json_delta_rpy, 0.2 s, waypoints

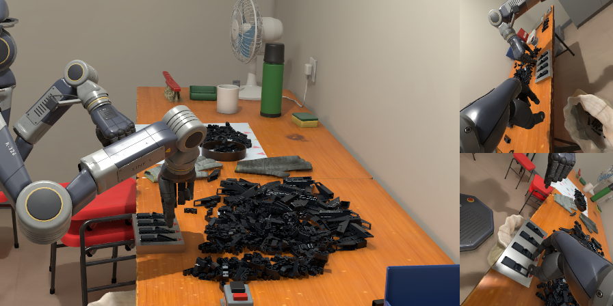R 486 -131 806, 1 -10 -99, -6 99 -10, 8, tips 15 31 124, 15 64 126, 7 44 74, -10 40 66, -21 39 60. L 379 129 844, 26 -1 -97, -46 88 -14, 9, tips 15 -30 125, 15 -64 126, 6 -44 74, -10 -40 66, -21 -39 60. Base. Camera 413 -1566 1377, 13 95 -28, 99 -12 4

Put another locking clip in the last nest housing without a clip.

{"right": {"position": {"x": 1.6, "y": 1.4, "z": 0.0}, "rotation": {"roll": -0.2, "pitch": 0.2, "yaw": -1.3}, "thumb": {"thumb_x": 0.2, "thumb_y": 0.2, "thumb_z": 0.0}, "index": {"index_x": -0.3, "index_y": 0.1, "index_z": -0.5}, "middle": {"middle_x": -0.1, "middle_y": -0.1, "middle_z": -0.3}, "ring": {"ring_x": 0.0, "ring_y": 0.1, "ring_z": -0.4}, "little": {"little_x": 0.3, "little_y": 0.0, "little_z": -0.2}}, "left": {"position": {"x": 0.0, "y": 0.1, "z": -0.2}, "grip": 0.10, "thumb": {"thumb_x": 0.1, "thumb_y": -0.6, "thumb_z": 0.0}, "index": {"index_x": -0.2, "index_y": 0.2, "index_z": 0.0}, "middle": {"middle_x": 0.0, "middle_y": 0.7, "middle_z": -0.6}, "ring": {"ring_x": -0.1, "ring_y": -0.1, "ring_z": -0.6}, "little": {"little_x": 0.0, "little_y": -0.7, "little_z": 0.8}}, "base": {"forward": 0.1, "left": 0.0, "turn_left": 0.0}}
